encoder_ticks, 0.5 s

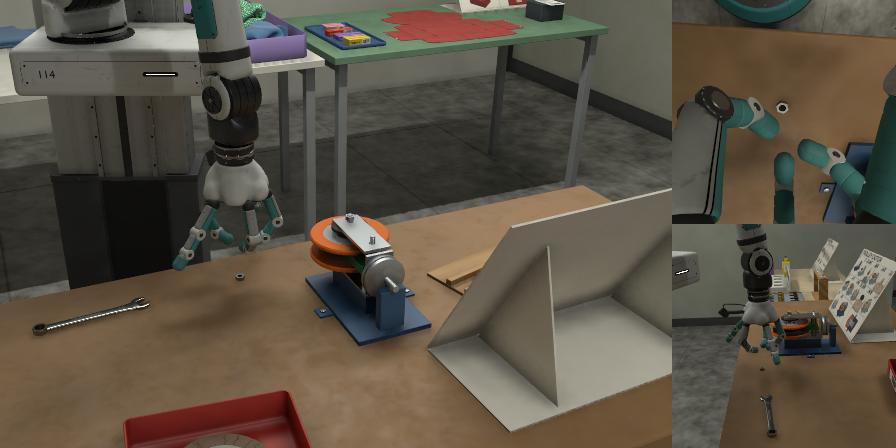R joints -46 38 132 0 10 -16, 309 262 61, 0 0 -100, 46 89 0, 25, tips 0 -20 133, 112 -36 129, 12 16 132, -12 17 133, -112 -36 130. Torso joints 861. Camera 1439 381 664, -89 3 -45, 3 100 1
1520,2476,3547,2043,2167,1870,25,0,-20,133,112,-36,129,12,16,132,-12,17,133,-112,-36,130,861

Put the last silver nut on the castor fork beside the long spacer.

1521,2537,3521,2047,2134,1805,25,0,-20,133,112,-36,129,12,16,132,-12,17,132,-114,-37,128,861
